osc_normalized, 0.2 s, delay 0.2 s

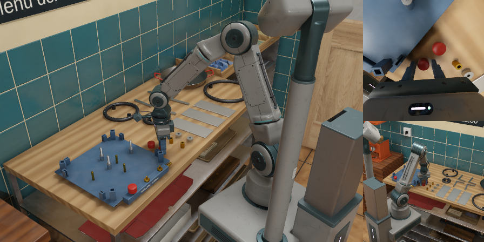R 462 132 17, 0 0 -100, 87 -50 0, 42. Base. Camera -450 825 845, 64 -56 -53, -66 -76 0

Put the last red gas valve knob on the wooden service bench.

[0.001, -0.002, 0.048, 0.000, 0.000, 0.000, 0.24, 0.000, 0.000, 0.000]
